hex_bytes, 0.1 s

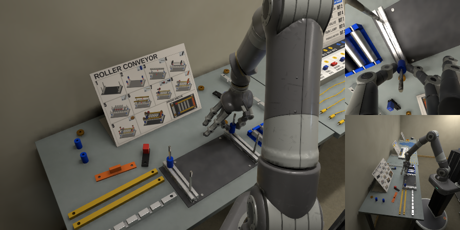R 222 757 767, 0 100 0, -99 0 -12, 18, tips 0 -24 175, 30 108 170, 0 17 178, -30 99 175. Base. Camera 1635, -1 67 74, 100 1 0

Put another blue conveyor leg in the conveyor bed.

8047FD820800800800FA1800800800800800800800800800800800800800800800
